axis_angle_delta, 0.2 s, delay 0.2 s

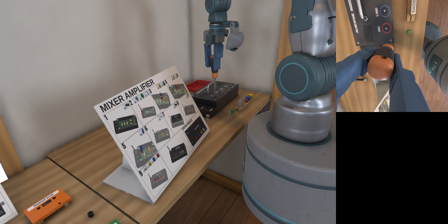R 396 -176 1027, 1 0 -100, -94 33 -1, 31. Base. Camera -46 691 1282, 58 -69 -43, -78 -62 -7

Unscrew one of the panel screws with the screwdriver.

position: -0.7 -0.7 -0.2; rotation: -0.01 0.00 1.00 56.2; gripper: 2.2
base: 0.0 0.0 0.0
